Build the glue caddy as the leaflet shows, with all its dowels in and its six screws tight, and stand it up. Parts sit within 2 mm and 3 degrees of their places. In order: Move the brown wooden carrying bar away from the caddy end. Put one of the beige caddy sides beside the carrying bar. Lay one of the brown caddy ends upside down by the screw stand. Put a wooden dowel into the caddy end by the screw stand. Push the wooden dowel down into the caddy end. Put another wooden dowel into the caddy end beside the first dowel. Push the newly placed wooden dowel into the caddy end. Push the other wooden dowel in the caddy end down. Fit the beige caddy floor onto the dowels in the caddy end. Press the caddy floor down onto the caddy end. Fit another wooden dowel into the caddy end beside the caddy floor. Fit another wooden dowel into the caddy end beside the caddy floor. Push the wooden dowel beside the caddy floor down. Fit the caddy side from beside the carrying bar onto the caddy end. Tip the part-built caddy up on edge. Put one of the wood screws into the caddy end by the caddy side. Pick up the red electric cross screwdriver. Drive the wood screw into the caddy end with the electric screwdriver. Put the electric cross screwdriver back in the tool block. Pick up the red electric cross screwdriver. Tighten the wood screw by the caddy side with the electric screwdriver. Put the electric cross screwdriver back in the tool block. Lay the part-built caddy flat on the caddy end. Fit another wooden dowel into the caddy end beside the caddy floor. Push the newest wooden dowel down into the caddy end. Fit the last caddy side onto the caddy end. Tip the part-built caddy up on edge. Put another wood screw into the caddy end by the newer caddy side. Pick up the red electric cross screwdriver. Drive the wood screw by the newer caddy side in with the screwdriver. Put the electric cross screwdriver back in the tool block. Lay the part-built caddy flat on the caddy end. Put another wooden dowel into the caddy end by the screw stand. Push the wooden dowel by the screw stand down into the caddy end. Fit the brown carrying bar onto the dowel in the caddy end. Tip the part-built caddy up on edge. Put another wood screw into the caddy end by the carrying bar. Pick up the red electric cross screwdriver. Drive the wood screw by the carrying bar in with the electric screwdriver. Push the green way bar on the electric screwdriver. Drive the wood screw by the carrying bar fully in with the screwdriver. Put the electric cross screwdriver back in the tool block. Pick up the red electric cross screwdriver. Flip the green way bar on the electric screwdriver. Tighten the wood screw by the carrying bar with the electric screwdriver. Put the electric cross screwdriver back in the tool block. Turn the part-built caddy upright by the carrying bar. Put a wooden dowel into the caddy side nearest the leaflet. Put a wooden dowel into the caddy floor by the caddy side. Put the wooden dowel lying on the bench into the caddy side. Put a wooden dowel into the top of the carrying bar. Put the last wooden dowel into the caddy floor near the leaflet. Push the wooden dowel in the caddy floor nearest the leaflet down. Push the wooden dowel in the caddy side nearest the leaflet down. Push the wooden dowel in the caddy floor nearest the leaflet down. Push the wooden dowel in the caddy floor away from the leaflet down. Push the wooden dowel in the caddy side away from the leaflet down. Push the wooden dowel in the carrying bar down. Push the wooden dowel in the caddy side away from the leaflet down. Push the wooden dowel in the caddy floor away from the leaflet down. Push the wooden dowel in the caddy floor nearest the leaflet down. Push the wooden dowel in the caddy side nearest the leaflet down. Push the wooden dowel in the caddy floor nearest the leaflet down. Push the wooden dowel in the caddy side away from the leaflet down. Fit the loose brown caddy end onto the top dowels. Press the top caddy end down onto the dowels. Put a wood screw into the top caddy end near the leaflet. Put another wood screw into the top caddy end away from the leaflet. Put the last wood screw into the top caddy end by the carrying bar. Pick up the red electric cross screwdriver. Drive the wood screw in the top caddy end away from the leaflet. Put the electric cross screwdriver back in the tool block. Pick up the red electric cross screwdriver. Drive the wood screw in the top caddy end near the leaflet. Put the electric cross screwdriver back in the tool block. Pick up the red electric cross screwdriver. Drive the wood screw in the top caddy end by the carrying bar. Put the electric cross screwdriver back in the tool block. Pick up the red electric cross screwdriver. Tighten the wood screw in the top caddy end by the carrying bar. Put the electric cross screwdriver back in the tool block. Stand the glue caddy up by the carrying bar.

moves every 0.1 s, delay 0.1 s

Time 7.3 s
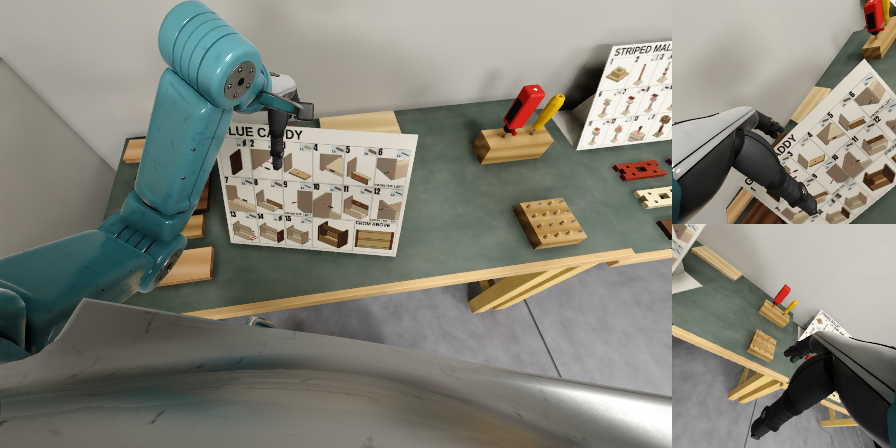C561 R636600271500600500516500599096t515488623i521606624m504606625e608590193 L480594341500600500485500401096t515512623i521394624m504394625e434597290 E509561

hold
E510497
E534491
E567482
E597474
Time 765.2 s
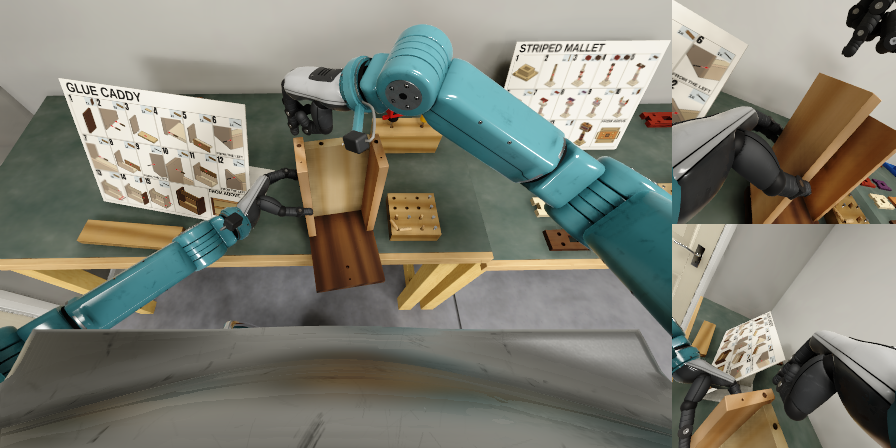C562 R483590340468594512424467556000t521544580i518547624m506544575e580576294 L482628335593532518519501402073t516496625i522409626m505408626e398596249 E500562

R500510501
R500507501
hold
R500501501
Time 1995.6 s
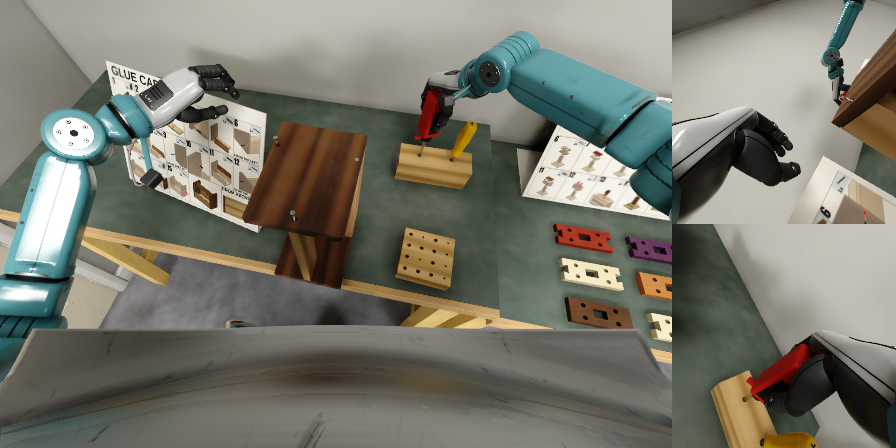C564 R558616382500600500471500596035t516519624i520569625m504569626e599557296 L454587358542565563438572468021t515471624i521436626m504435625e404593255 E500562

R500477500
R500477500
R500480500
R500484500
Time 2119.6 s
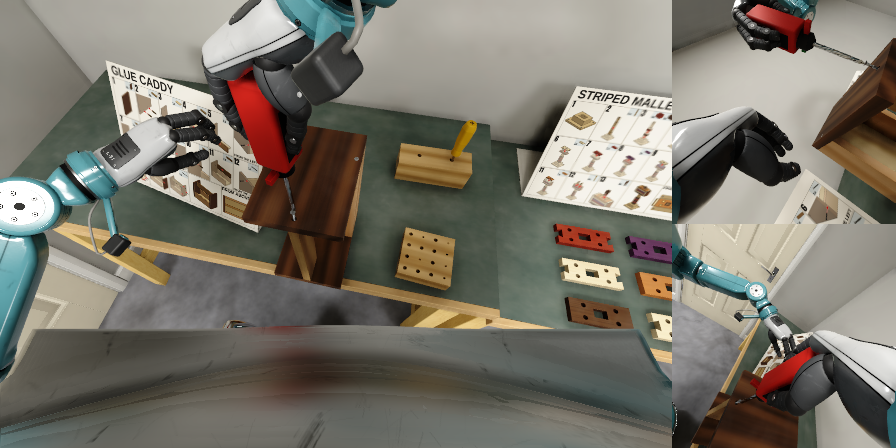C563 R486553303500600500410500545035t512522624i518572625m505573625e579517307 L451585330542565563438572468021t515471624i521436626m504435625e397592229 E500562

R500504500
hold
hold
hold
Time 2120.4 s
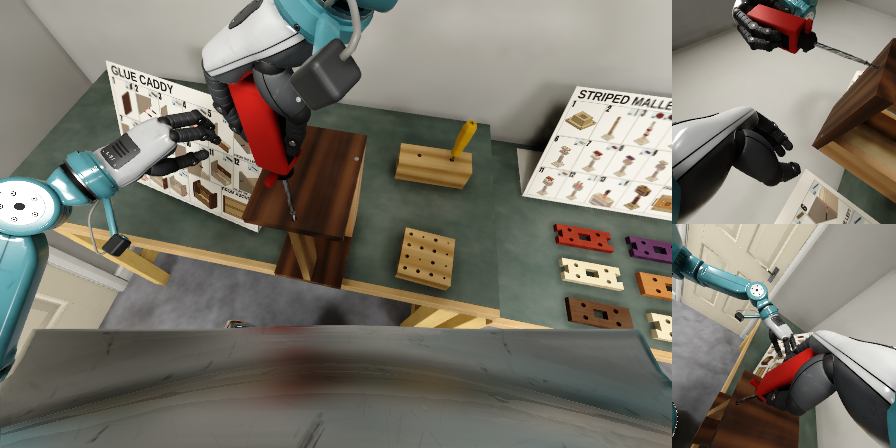C563 R486553303500600499410500544035t513522624i517572625m505573625e579517307 L451585331542565563438572468021t515471624i521436626m504435625e397592229 E500562

hold
hold
R501502501
R500503501
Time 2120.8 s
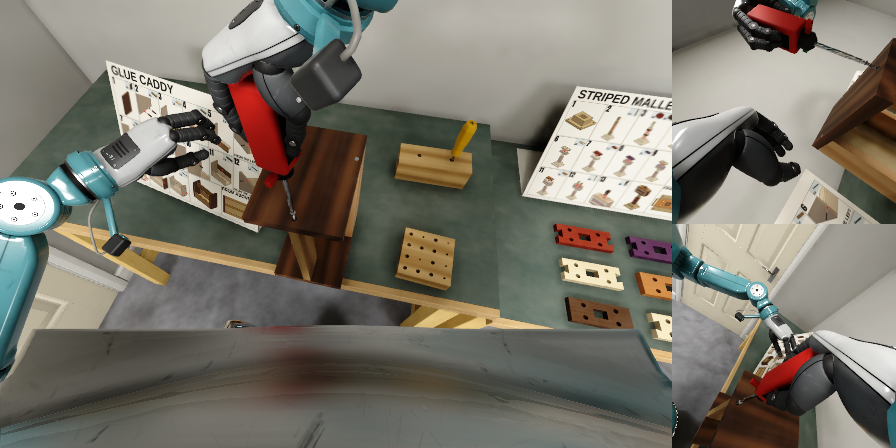C563 R486553303500600499410500544035t513522624i517572625m505573625e579517307 L451585331542565563438572468021t515471624i521436626m504435625e397592229 E500562

R500504500
hold
R500505500
R501505500
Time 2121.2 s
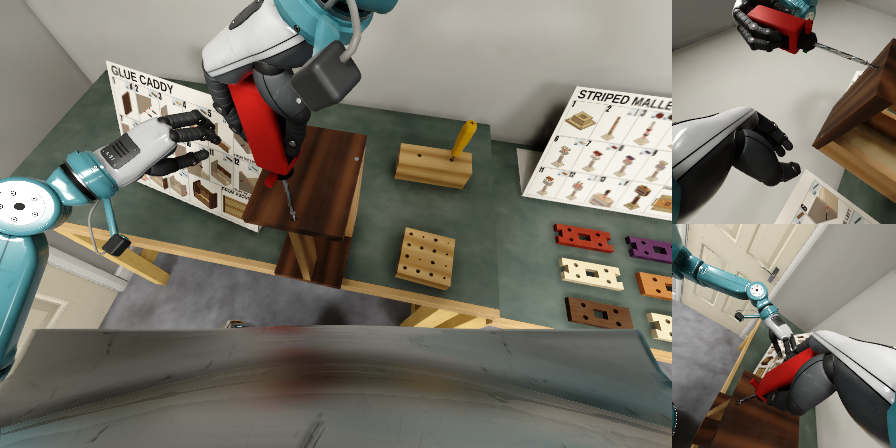C562 R481555302500600500411500545035t513522624i518572625m505573625e574519305 L446587329543565563438572468021t515471624i521436626m504435625e392593228 E500562

R501505500e501498499
Le501500500
hold
Rt509546479m499483495
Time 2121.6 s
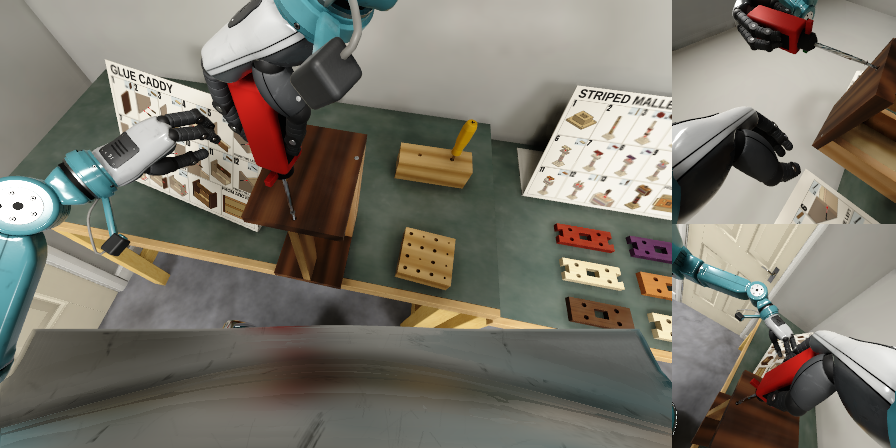C564 R486553303500600500410500544035t512522624i518572625m505573625e579516307 L451585331542565563438572468021t515471624i521436626m504435625e398591229 E500562

hold
hold
hold
hold
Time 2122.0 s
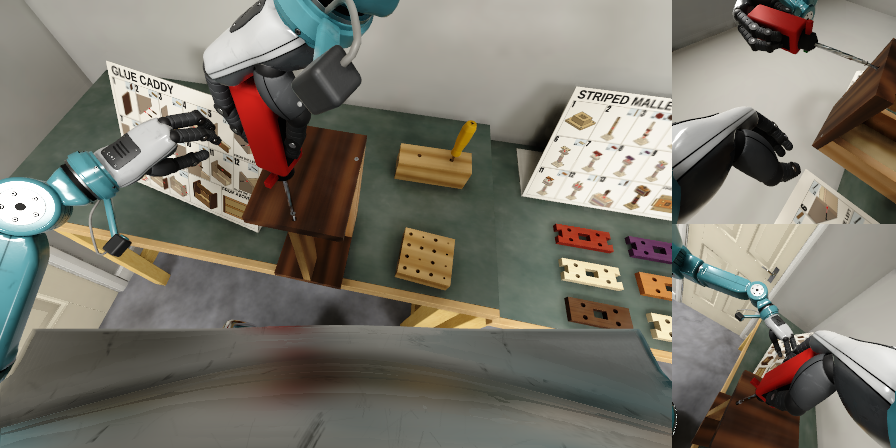C562 R481555302500600500411500545035t514522624i517572625m503572625e574518305 L446587329543565563438572468021t515471624i521436626m504435625e392593228 E500562

hold
hold
hold
hold
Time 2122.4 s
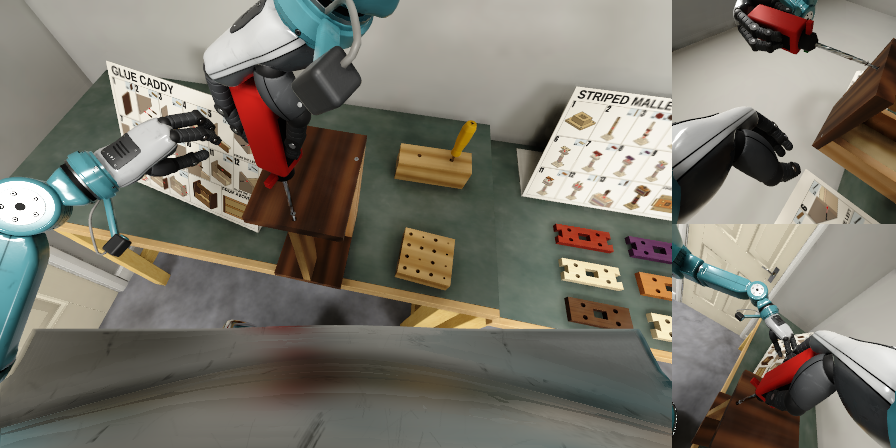C562 R481555302500600500411500545035t514522624i517572625m503572625e574518305 L446587329543565563438572468021t515471624i521436626m504435625e392593228 E500562

hold
hold
hold
hold
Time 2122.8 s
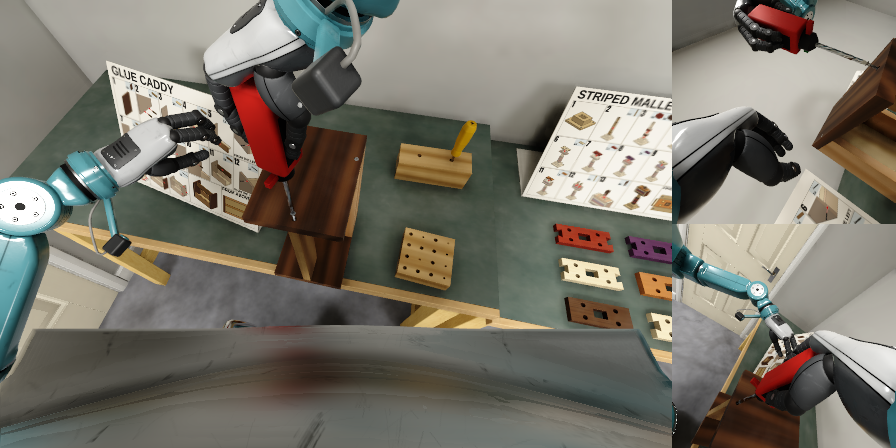C562 R481555302500600500411500545035t514522624i517572625m503572625e574518305 L446587329543565563438572468021t515471624i521436626m504435625e392593228 E500562

Rt506547478i503467487m500485495
hold
hold
Ri501469488
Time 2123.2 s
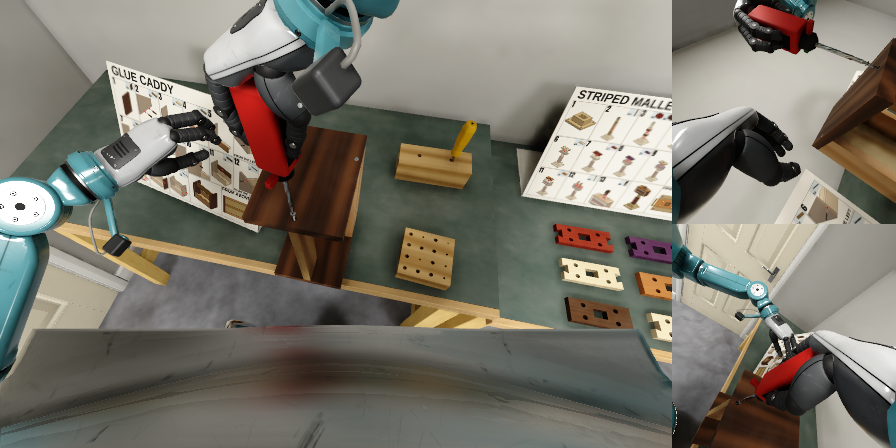C562 R481555302500600500411500545035t513522624i520572625m503573625e574518305 L446587329543565563438572468021t515471624i521436626m504435625e392593228 E500562

hold
hold
hold
hold
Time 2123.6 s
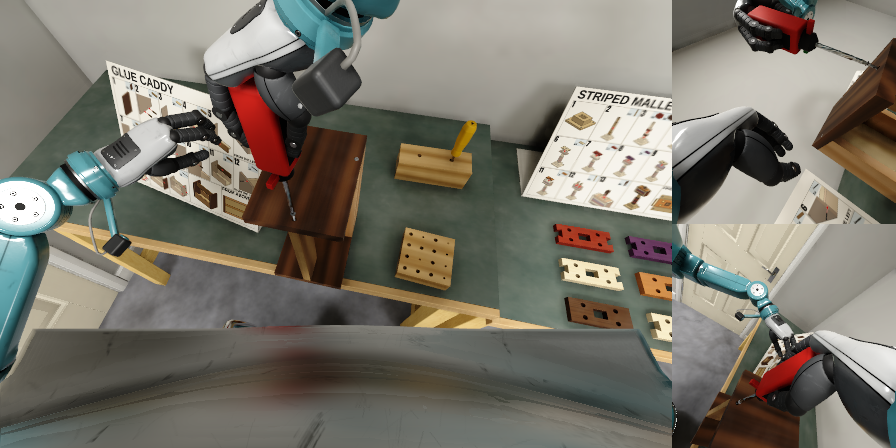C562 R481555302500600500411500545035t512522624i522571625m504573625e574518305 L446587329543565563438572468021t515471624i521436626m504435625e392593228 E500562

hold
hold
hold
R500504499501501499500t510546479i498470489m500483495
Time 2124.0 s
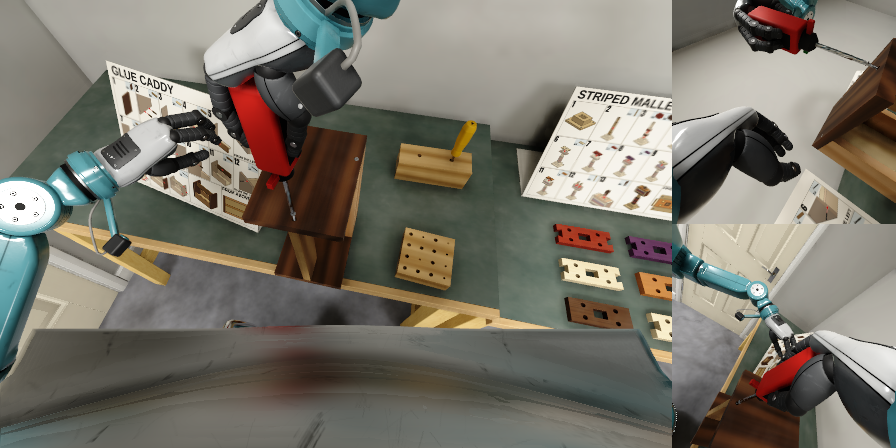C562 R481555302500600500411500545035t512522624i522571625m504574625e574518305 L446587329543565563438572468021t515471624i521436626m504435625e392593228 E500562

R500504498502501499500
R500504496502500499500
R500504496502500499500
R500505497
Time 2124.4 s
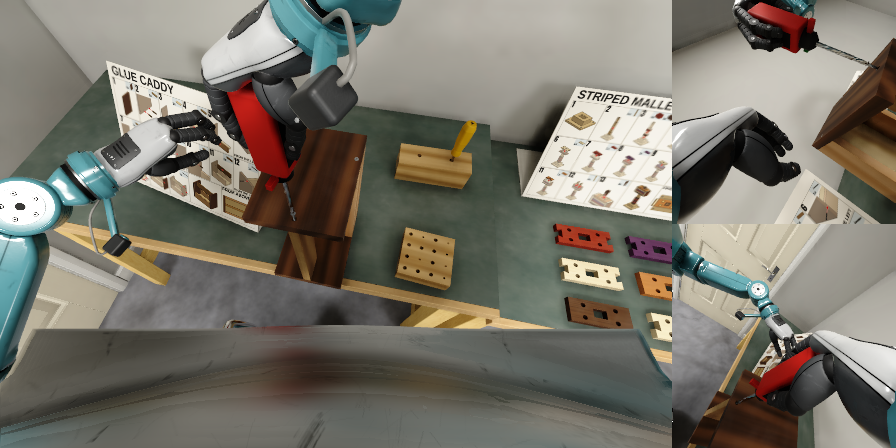C562 R481555301500600503411499545035t512522624i521572625m504573625e574517305 L446587329543565563438572468021t515471624i521436626m504435625e392593228 E500562

R500505497501501499500
hold
Rt510546478i499469488m500483494
R501505500500500499500
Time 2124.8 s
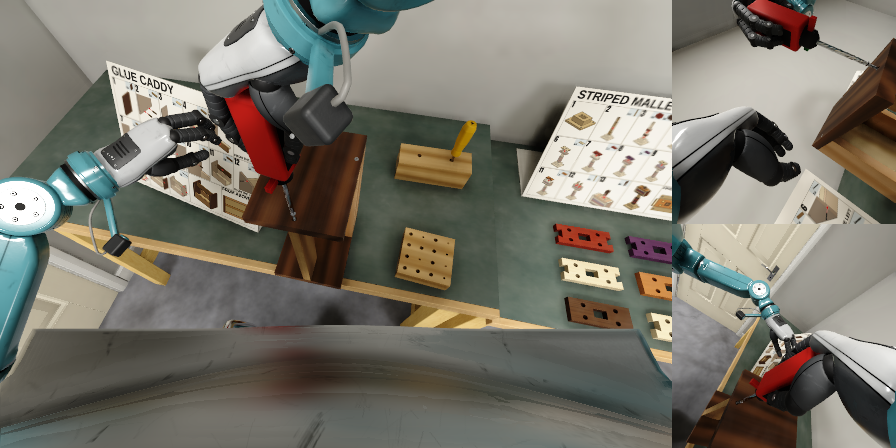C562 R481555300501600504411499545035t512522624i521572625m504573625e573516305 L446587329543565563438572468021t515471624i521436626m504435625e392593228 E500562

hold
hold
R500505500i503468487m501485495
R499505500
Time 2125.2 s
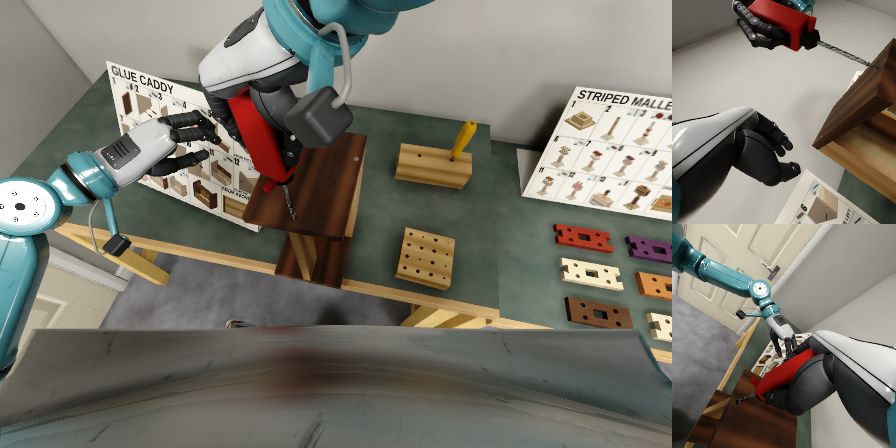C562 R481556300501600505411499545035t515522624i517572625m502572624e573516305 L446587330543565563438572468021t515471624i521436626m504435625e392593228 E500562

R499506500
R500507500
hold
hold
